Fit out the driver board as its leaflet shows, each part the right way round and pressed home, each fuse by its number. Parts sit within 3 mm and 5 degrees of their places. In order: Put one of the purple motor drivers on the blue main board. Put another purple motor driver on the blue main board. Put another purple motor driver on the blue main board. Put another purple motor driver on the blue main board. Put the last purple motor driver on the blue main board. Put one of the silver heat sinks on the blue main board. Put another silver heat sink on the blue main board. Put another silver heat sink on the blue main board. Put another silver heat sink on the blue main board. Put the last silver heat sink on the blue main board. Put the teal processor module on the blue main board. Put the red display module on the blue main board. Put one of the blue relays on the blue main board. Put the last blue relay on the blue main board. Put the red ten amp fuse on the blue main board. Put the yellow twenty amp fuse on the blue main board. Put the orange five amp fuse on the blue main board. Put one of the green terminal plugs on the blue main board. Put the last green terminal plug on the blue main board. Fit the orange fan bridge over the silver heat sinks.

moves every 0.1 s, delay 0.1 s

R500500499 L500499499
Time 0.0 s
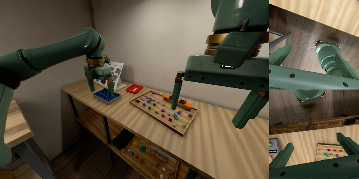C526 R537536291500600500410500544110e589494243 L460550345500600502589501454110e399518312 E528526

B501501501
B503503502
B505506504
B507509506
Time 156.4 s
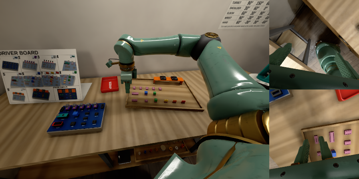C540 R495580349499600500499500600026e571523338 L377545243498600500578501562110e381514174 E462540

R549519524500503499500
R538523519
R526522512500501499500
R514516507500501499500
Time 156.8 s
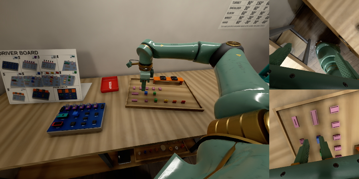C540 R512587357499600499502501600026e583528334 L377545243498600500578501562110e381514174 E462540

R506509503
R502504501
hold
hold
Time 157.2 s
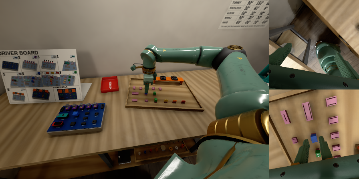C540 R516592359500600499503501600026e585530334 L377545243498600500578501562110e381514174 E462540

hold
R500503499
R501507499
R501510499
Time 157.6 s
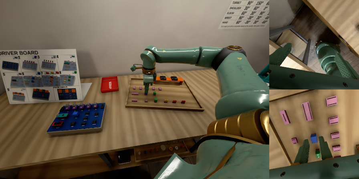C540 R516593359500600499503501600026e585531334 L377545243498600500578501562110e381514174 E462540

R501512499
R500509500
R500504500
hold
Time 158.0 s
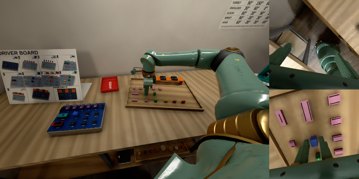C540 R516597359500600499503501600026e585532334 L377545243498600500578501562110e381514174 E462540

hold
R500500499500500500474
hold
hold
R501499500
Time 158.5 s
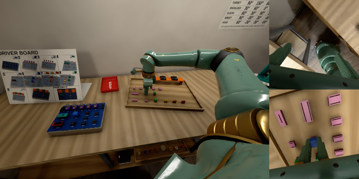C540 R516597359500600499503501600015e585532334 L377545243498600500578501562110e381514174 E462540

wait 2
R500497499
R500493499
R500486500
R501482500
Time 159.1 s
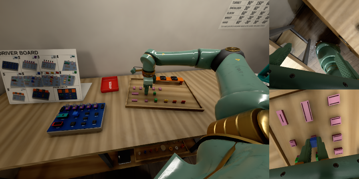C540 R516595359500600499503501600015e585532334 L377545243498600500578501562110e381514174 E462540

R500485500
R500491499
hold
R500498500
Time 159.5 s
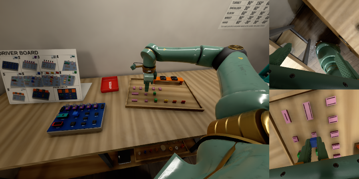C540 R516590359500600499503501600015e585530333 L377545243498600500578501562110e381514174 E462540

hold
hold
R500497500
R499492499
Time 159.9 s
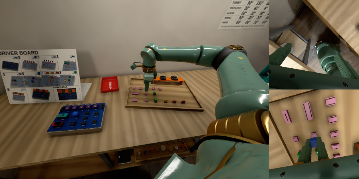C540 R516590359500600499503501600015e585530333 L377545243498600500578501562110e381514174 E462540

R495485496
R489482491
R478486485500499500500
R467493478500498500500
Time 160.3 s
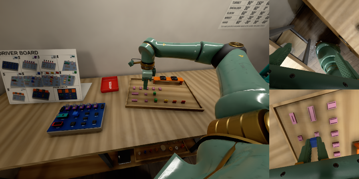C540 R512583357500600500503500600015e583528334 L377545243498600500578501562110e381514174 E462540

R458498473500497500500e468490511
R453499470500497500500
R451500468500497501500
R451501468500498501500
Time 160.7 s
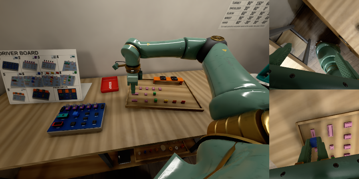C540 R493583345501600500499500600015e569524339 L377545243498600500578501562110e381514174 E462540

R451500468500498501500
R451500468500497501500
R451499468499497501500
R452498469499498501500
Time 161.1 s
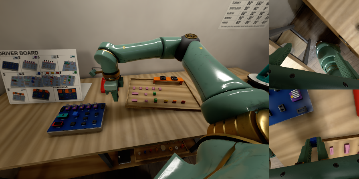C540 R472583331501600500495500600015e547523341 L377545243498600500578501562110e381514174 E462540

R452499469500498501500
R452499469500497501500
R452500469500497501500
R452500470500498501500
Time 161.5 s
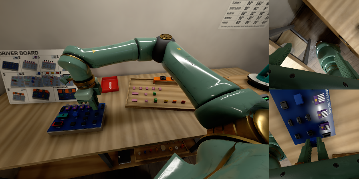C540 R451583317501600499491501600015e524522337 L377545243498600500578501562110e381514174 E462540

R456503472500498501500
R462506476500498501500
R473509484
R484511490501499501500
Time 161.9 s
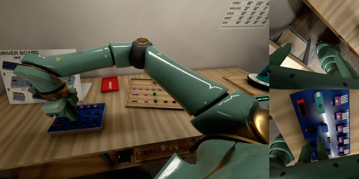C540 R433585306501600499488501599015e505524327 L377545243498600500578501562110e381514174 E462540

R493509496
R498505500
R500502500
hold
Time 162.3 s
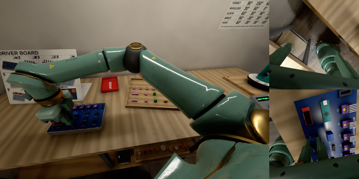C540 R430588304500600500487500599015e500526324 L377545243498600500578501562110e381514174 E462540

hold
R500500499
R500502499
R500504499
R500505500
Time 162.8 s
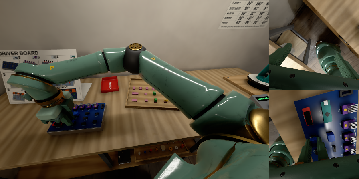C540 R430589304500600500487500599015e500527324 L377545243498600500578501562110e381514174 E462540

R500505500
R500504500
R500504500
hold
hold
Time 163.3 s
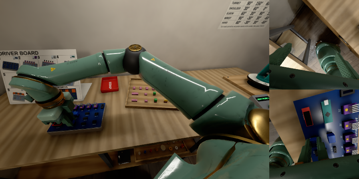C540 R429590304500600500487500599015e499527324 L377545243498600500578501562110e381514174 E462540

hold
R500506500
R500508500
R500508500
R500508500
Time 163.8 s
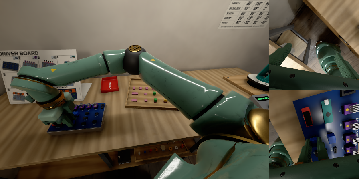C540 R429591304500600500487500599015e499528325 L377545243498600500578501562110e381514174 E462540

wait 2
R500503500
R500500500
R500499500
hold
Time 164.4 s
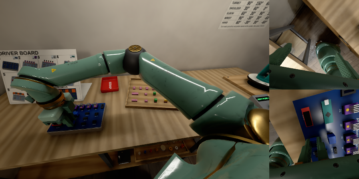C540 R430591304500600500487500599015e500528324 L377545243498600500578501562110e381514174 E462540

hold
hold
R500500500
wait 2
R500500500500500500514
R500500500500500500507
hold
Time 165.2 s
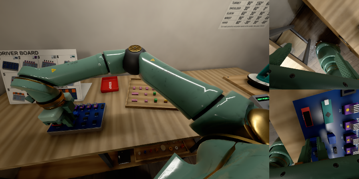C540 R429591304500600500487500599023e500528324 L377545243498600500578501562110e381514174 E462540

hold
R501497499
R501492499
R504482500
R510471502
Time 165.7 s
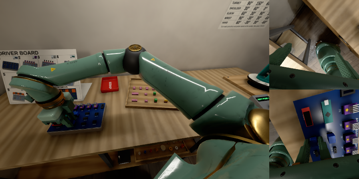C540 R430590304500600500487500599022e500527324 L377545243498600500578501562110e381514174 E462540

R521469505
R534476510500501500500
R546485513500502500493
R553493514499502500500
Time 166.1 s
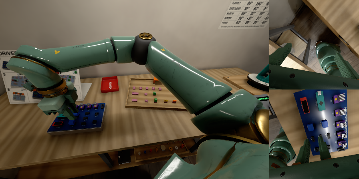C540 R441577307500600500488500599022e514518331 L377545243498600500578501562110e381514174 E462540

R556498514499502499500
R559500515500502499500
R559500516500502499500
R559501516500502499500
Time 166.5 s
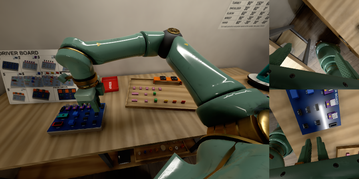C540 R462576313499600500491500600015e532518338 L377545243498600500578501562110e381514174 E462540

R559500516500502499500
R558499515499502499500
R558499514499502498500
R558499515500502499500
